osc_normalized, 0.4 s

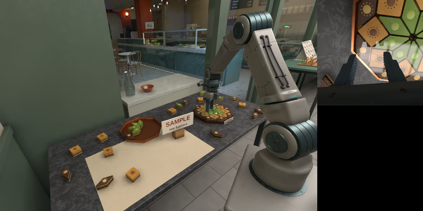R 427 -330 948, 0 0 -100, -11 -99 0, 44. Base. Camera 134 538 1415, 57 -70 -44, -79 -61 -6

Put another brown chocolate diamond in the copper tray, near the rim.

[-0.387, -0.470, -0.014, -0.001, 0.001, 0.057, 0.20, 0.000, 0.000, 0.000]
